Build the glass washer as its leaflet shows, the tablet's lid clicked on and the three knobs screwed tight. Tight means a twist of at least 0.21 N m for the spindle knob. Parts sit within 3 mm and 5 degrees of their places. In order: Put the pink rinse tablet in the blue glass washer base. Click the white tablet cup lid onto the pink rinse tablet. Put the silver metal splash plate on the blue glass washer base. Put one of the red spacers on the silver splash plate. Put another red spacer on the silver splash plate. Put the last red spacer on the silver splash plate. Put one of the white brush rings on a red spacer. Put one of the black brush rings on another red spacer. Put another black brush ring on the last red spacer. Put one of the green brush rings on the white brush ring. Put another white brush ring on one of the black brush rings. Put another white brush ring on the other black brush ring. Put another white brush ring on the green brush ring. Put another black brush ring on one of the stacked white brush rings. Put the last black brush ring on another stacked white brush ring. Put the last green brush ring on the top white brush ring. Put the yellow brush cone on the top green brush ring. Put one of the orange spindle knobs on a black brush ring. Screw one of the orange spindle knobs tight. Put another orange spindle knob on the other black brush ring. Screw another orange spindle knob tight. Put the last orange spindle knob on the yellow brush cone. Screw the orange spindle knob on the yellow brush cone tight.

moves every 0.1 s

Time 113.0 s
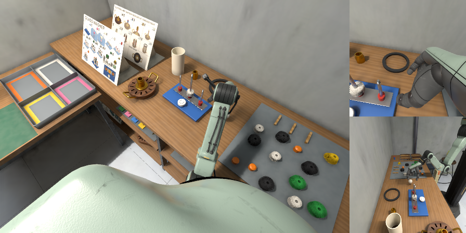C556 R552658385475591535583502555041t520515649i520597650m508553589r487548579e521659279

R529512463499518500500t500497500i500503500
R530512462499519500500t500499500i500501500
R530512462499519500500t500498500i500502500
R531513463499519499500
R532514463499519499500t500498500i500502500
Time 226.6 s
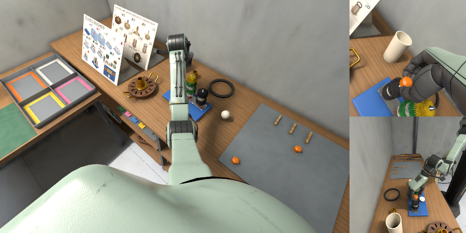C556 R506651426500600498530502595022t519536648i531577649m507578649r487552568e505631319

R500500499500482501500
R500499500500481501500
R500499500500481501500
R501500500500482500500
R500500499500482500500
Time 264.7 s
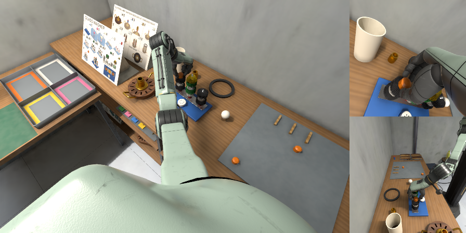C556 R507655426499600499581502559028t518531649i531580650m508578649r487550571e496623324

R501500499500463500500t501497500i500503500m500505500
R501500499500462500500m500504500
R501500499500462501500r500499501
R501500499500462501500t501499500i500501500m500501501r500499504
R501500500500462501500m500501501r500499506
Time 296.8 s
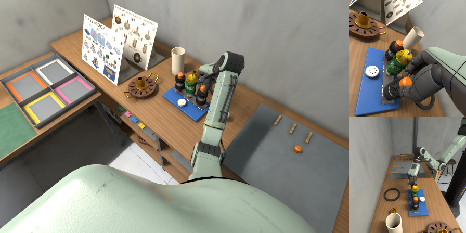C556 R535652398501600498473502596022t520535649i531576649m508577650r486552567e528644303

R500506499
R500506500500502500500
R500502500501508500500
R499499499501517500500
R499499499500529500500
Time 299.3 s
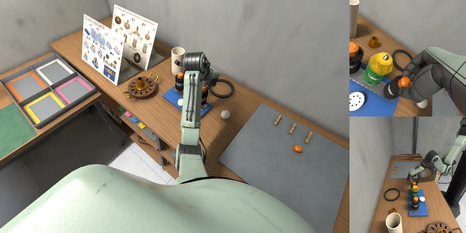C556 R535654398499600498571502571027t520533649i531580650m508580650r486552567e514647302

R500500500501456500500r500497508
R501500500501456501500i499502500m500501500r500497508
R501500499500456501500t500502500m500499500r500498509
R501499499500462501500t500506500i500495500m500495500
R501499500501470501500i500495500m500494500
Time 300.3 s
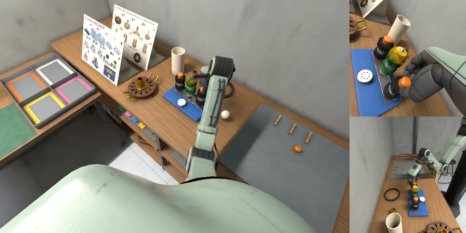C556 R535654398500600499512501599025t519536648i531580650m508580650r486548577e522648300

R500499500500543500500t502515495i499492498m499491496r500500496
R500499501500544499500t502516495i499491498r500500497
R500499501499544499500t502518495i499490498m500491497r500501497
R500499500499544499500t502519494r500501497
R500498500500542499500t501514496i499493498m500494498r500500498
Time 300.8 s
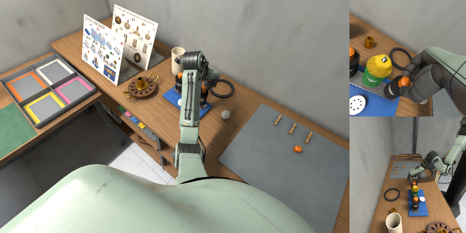C556 R535654398498600499582502557023t520536648i531579649m508578649r486549572e511645305

R500498500500534499500t500503499i499499499m500499499r500499501
R500499500499520499500t500499500i500501500m500501500r500499502
R501499500499499499500i500501500
R501499499500480500500i500501500m500501500
R501500499500466500500t500500499i500502500m500502500
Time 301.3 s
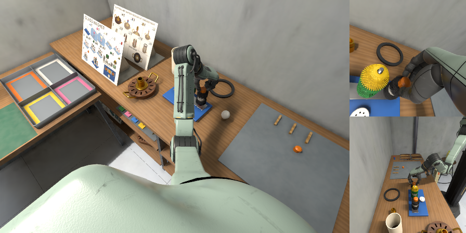C556 R535654398499600499591501540027t520534648i531581649m508579649r486548573e509642308

R501501499500458500500t500499500i500502500m500503500
R501501499500455500500m500502500
R501500499500455501500
R500500500501456501500t500498500m500501500r500500503
R500500500501457501500t500497500
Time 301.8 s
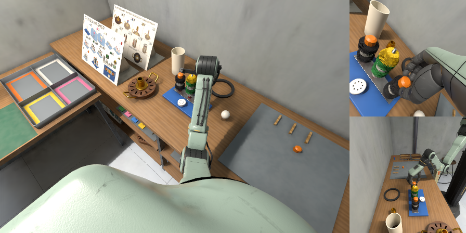C556 R535654398501600498540502592030t520533648i531583649m508582649r486548573e519648300

R500500500500457501500t499499501m500500501r500501506
R500500500501463501500t499503501i500497501m500496501
R501500500501473501500r500500503
R500499500500492501500t500503500i499496500
R499499499500512501500t501503499i499499499m500498499
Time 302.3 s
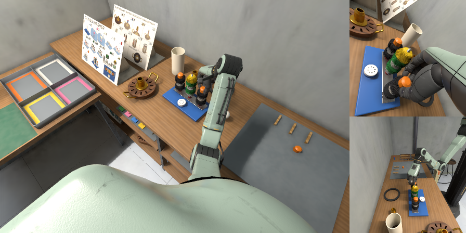C556 R535654397501600498479502598027t519534649i531580650m508580651r486548580e526646301

R499499499500528501500t500501499i499497499
R499500499500538500500i500497500m500497499
R499500500500542499500t500502500i500498500
R500500500500543499500t501509498i499496499m500494498r500501497
R500500500500543499500t502516496i499493498m500491497r500500496
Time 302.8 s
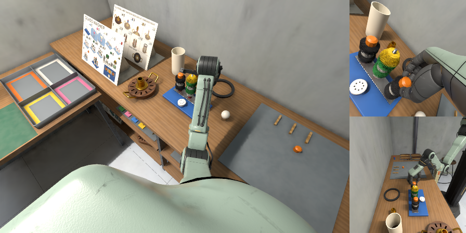C556 R535654398499600498547502588025t519535648i531579650m508579650r486548579e517648300

R500499500500544499500t502514496m500492497
R499499500500544499500t501512497r500500497
R499499500500540499500t500507499i499497499m500496499r500501499
R500498500499532499500t500501500i499500500m500499500r500500501
R500498499499517499500t500499500i500501500m500501500r500500502
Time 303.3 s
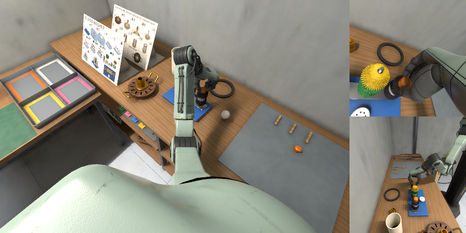C556 R535654398499600500593502536024t519536648i531579650m508579650r486549575e508641310

R500499499500495500500i500501500
R501500500500476500500t500499500i500501500m500501500
R501500500500464500500i500501500m500501500
R501500499500457500500t500497500i500503500m500504500
R501500499500455500500
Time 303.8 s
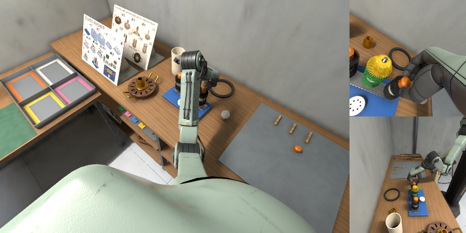C556 R535654398500600498572501570030t520533649i531582650m508581650r486549577e513646303

R501500499500456501500t500497500r500500501
R500500499501457501500t500498500r500500502
R500500499501457501500t500498500r500500502
R501500500500458501500t500502500i500498500m500497500r500500502
R501500501501465501500t500504500i500495500m500494500
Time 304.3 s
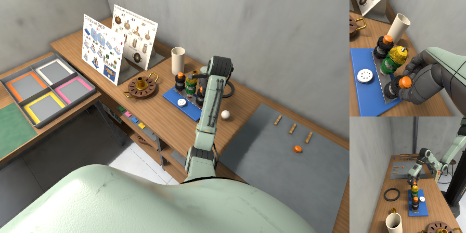C556 R535654397502600498497502600034t519530649i531583650m508583650r486549579e524647300

R501500500501476501500i500495500
R500499499500496501500t501508498i499496499m500496498r500500499
R499499499500515501500t501517495i499492497m500492496r500500497
R499499499500530501500t502519494i498491497m499491496r500500496
R499499499500540500500t502517495
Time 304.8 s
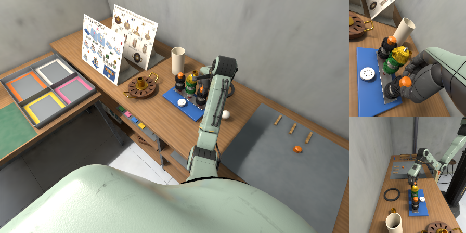C556 R535654397500600498502502600024t519537647i531579649m508580649r486549577e523648300

R499499500500543499500t503519494i498489497m499489496r500500497
R500499500500543499500r500500497
R500499500500544499500t502520494i499488497m500488496r500501497
R500499500500544499500m500489496r500501497
R500499500500544499500t501518494i499489497m500490496r500501497
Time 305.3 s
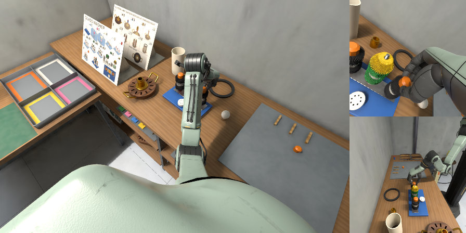C556 R535654398498600499576502565023t520537648i531579649m508578649r486550572e512646304

R500499500500539499500t500509498i499495499m500495499r500500499
R500499500500530499500t500501500i499500500m499500500r500499502
R500499500499518499500t500499500i499501500m500501500
R501499500499507500500i500501500
R501500499i500501500m500501500
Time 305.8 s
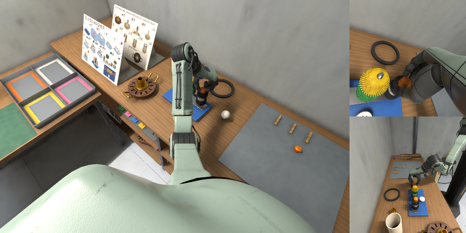C556 R535654398499600499597502523027t520534648i531580650m508580650r486549573e508639311

Rt500500499i500502500m500502500
Rt500499500i500503500m500503500
Rt500499500
R500500500500494500500t500499500i500501500
R500500501500485500500i500499500
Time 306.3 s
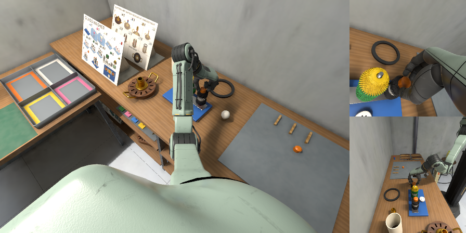C556 R535654398499600499597502524031t520533648i531583650m508582650r486549573e508640311

R501501500500474500500t500498500r500500502
R501500500501463500500t500497501i500499500m500501500r500500504
R500500500501457500500i500501500r500500505
R501500500501456500500r500500504
R501501499500457501500t500499500
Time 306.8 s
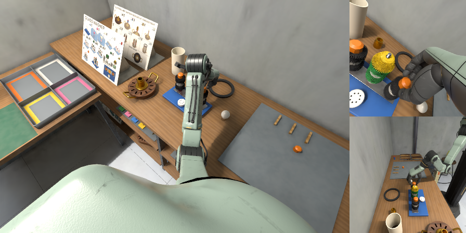C556 R535654398500600498557501582034t520530649i531583650m508583650r486549578e515648301

R501501500500457501500m501500500r500500502
R501500500501457501500
R501500499501459501500t500502500i500498500m500498500
R500499499500468501500t500505500i500495500m500495500
R500499500500481501500
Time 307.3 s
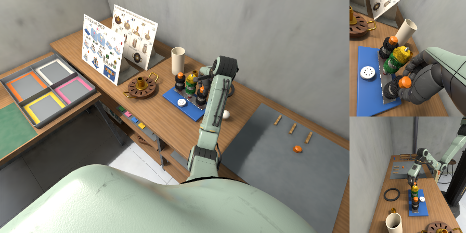C556 R535655398502600499490501599033t520530649i531583650m508582650r486549580e525646301

R500500500500500501500t500501500i500499500m500499500
R499501500500518501500t500510498i499496499m500496499r500500498
R499500500500532501500t501519495i499491498m499492497r500500496
R499500500500541500500t502524493i498488497m499489496
R499500501500543499500t503521493i499490497m499491496r500500496
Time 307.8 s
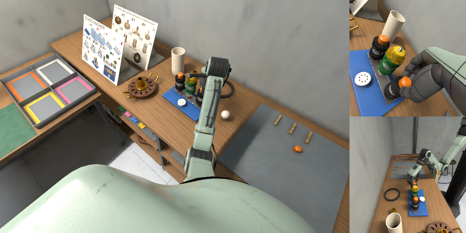C556 R535655398499600498515502599023t519535648i531578650m508578649r486549577e520648300

R499499501500543499500t503519494m500491497r500500497
R500499501500544499500t503515496i499492498m500493498r500500497
R500499501500544499500t503513496i499493498m500494498r500501497
R499499501500543499500t502512497i499494498m500495498r500501497
R499499502500537499500t501506499i500497499m500498499r500500499
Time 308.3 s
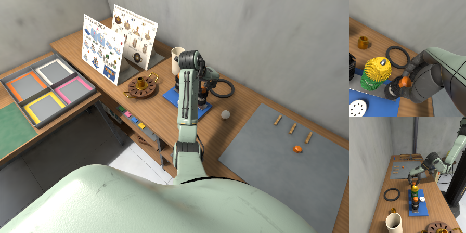C556 R535655398498600500587502548023t519535648i531578649m508577649r486550572e510644306

R500499502499527499500t499500500i501500500m500500499r500499502
R500499501499510499500t501500500i500501500m500501500
R500499500500491500500t501500500
R500499499500474500500t501500500i499502500m500501500
R501499499500463500500t501499500i500502500m500502500
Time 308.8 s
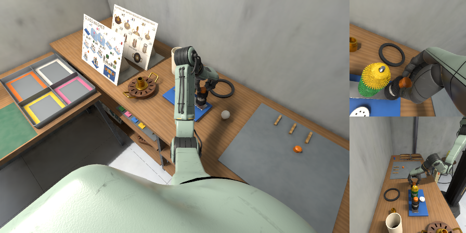C556 R535654398499600499589501545027t519533648i531579649m508579649r486549573e509643307

R501500499500458500500t500497500i500503500m500503500
R501500500500457500500t500497499m500503500
R501500500500457501500t500497500r500500501
R501500499501457501500i500501500r500500503
R501500499501457501500r500500504
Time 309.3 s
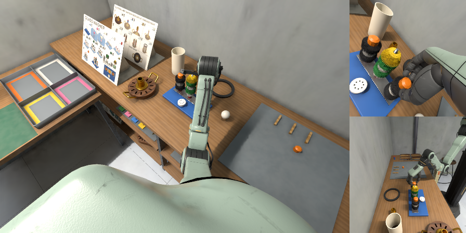C556 R535654398500600498535502594034t518530648i531582649m508583649r486549574e519648300

R501500499500460501500t501502500i500499500m500499500r500500505
R501500499500468501500t501505500i500497500m500496500
R500500499500481501500
R500500500500500501500i500497500m500496500
R499500500500518501500t501504499i499499500m500499500
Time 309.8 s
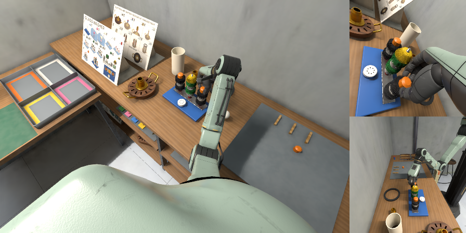C556 R535654398501600499483501599027t519533648i531580649m508579649r486549579e526646301

R499500500500532501500t502517495i499493498m500493497r500500497
R500500500500540500500t503529490i498487496m500487495
R499500501500543499500r500500496
R500499501500544499500i498487496r500500497
R500499501500544499500t503525492i498488497r500500497
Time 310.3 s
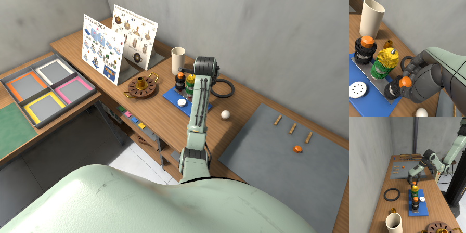C556 R535655398499600499546502589023t519536648i531578649m508578649r486549576e516648301

R500499501500543499500t503522493i498489497m499490496r500500497
R500499501499543499500t503519495i499492498m499492497r500500497
R500499500499537499500t501508498i499496499m500496499r500500499
R500499500500527499500t500500499i500500499m501500500r500500502
R500499500500510499500t500499500i500501500m501501500
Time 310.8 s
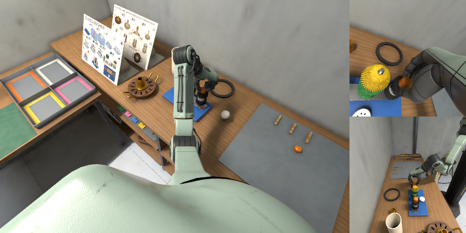C556 R535654398499600500596501529025t519535648i531579649m508578649r486549573e508641310

R500500500500491500500
R500500500500474500500i500501500m500501500
R501500500500463500500t500499500i500502500m500502500
R501500500500458500500t500498500i500503500m500503500
R501500499500457500500i500501500
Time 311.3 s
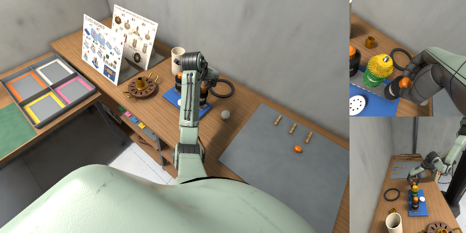C556 R535654399500600499570501572030t519532648i531582649m508581649r486549574e513647303

R501500498500457501500
R501499499500457501500t500498500r500500501
R501500499501457501500t500498500i500501500r500500503
R501500499501460501500t500501501i500500501m500498501r500500505
R501500500500469501500t500503501i500497501m500496501
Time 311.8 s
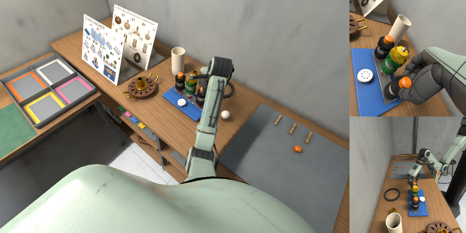C556 R535654398501600499496501600033t519530648i531582649m508582650r486549577e524647300

R501500500500481501500t500504500m500496500
R500500500500500501500i500499499m500498499
R499500500500518501500t501508498i499497499m500496498r500500498
R499499500500532500500t501512497i499495499m500494498r500500496
R500499500500540500500t503517495i499492498m499491497
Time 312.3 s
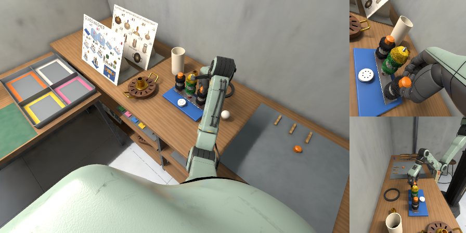C556 R535655398500600499499501600026t519534648i531579649m508579650r486549578e523648300

R499499500500543500500t503520495i499491498m499490497r500500497
R500499500500544499500t503517495i499492498m499492497r500500497
R500499501500544499500t502515496r500500497
R500499501500544499500t502513496i499494498m500494498r500501497
R500499501500543499500t501510498i499496499m500496499r500501497
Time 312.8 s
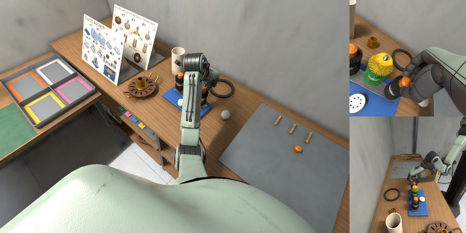C556 R535655398498600499573502568023t519536648i531578650m507577649r486549573e512646304

R500499501499536499500t501505499i500498499m500498499r500500499
R500499500499527499500t500501500i500501500m499500500r500499502
R500499500500510499500t501500500m500501500
R500499500500491500500t501500500i500501500
R501500499500475500500t501499500i500501500m500501500
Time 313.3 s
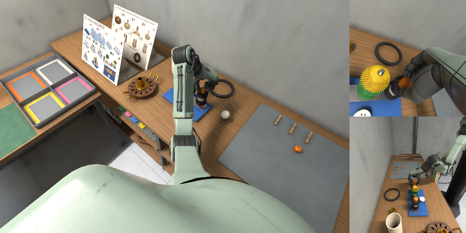C556 R535654398499600500594501534027t519534649i531580650m507579650r486549573e509642309

R501500499500463500500t500498500i500502500m500502500
R501500499500458500500t499496499i500503500m500504499
R501500499500457500500
R500501499500457500500t500497500m500502500r500500502
R500500500501457501500m501501501r500500504
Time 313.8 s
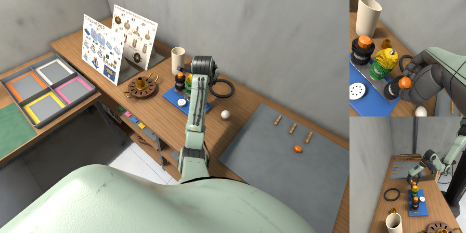C556 R535654398501600498543501590034t519529648i531583650m507583649r486549574e517648300

R501500500500457501500r500500505
R501499499500460501500t501502500i500499500m501499500r500500504
R501499500500468502500t500505500i500496500m500495500
R501500500500481501500
R501500500501500501500t500504500i500496500
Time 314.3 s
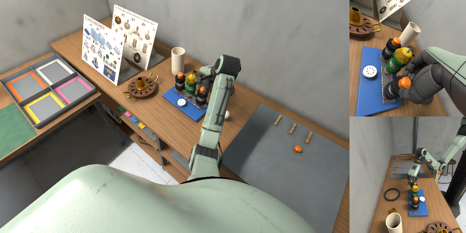C556 R535654398501600499480502598028t519532648i531580650m508580650r486549579e526646301

R499501500500518501500t501504499i499499500m500498499
R499501500500532500500t502516496i498493498m500493497r500500497
R499500500500540500500t503526492i498488497m499488495
R499500500500543500500t503524492r500500496
R500500501500544499500i499488497m499488496r500500497
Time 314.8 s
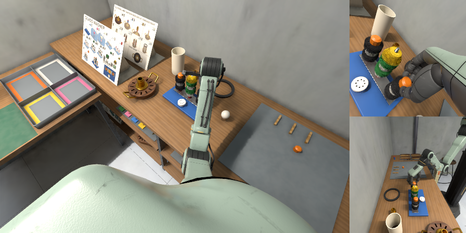C556 R535655398499600499539501592023t519536648i531578650m508578649r486549576e518649300

R500499501500544499500t502520494i499490497m500489496r500500497
R500499501500543499500t501517495i499491497m500491497r500501497
R500499501499543499500t501514496i499493498m500493498r500501497
R500499501499537499500t501507498i499497499m500497499r500500499
R500499501499527499500t501500500i500501500m499500500r500499502
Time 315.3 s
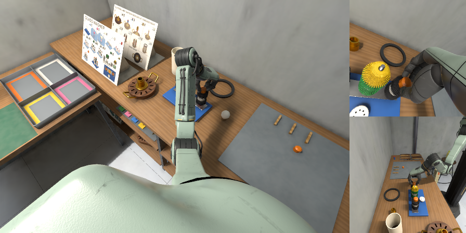C556 R535655398499600500593501537024t519535648i531577649m508578649r486549572e509642309

R500499500500516499500t501500500
Rt501500500i500501500m500501500
Rt501500500i500501500
Rt501499499i500502500m500502499
Rt501497499i500504500m500503499
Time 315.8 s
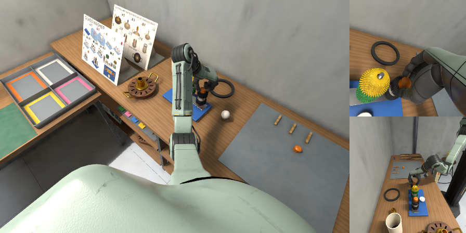C556 R535654398499600500597501523028t519532648i531580649m507580649r486549574e507640311

Ri500503500m500503500
R500500500499493501500t500498500
R500500500499484501500t500499501r500500503
R501500500500473500500t500499501m501501500r500500504
R501500500500463500500t500499501r500500504
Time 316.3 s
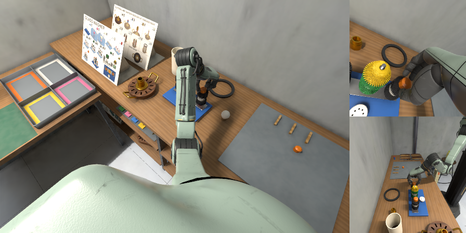C556 R535655399499600498585502553034t519529648i531583649m508583649r486548577e509643307

R501500499500458501500i499501500r500500503
R501499499501456501500
R501500499501456501500
R501500500501457501500
R501500500501457501500
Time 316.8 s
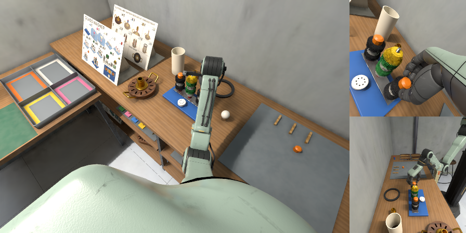C556 R535654398501600498518502598035t519529649i530584650m508583649r486548579e520648300

R501499499500460501500t500502500i500499500m500499500
R501499499500468501500t500505500i500497500m500496500
R500499500501481501500
R500500500500500501500i500497500m500496500
R499500500500519501500t500499500i500497500
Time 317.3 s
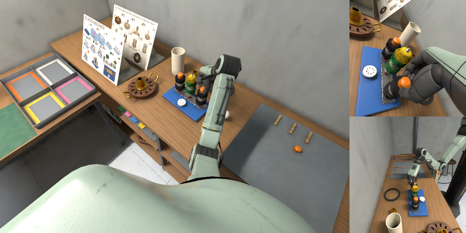C556 R535654398501600498482502598028t519533649i530581650m508579649r486548579e526646301

R498500500500533500500t501508498m500498499r500500499
R498500500500540500500t502520494i499493498m499493497r500500497
R499500500500543500500t503529490i499489496m499488495r500500496
R499500500500544499500t503525492i499490497
R500499501500544499500i499489497r500500497
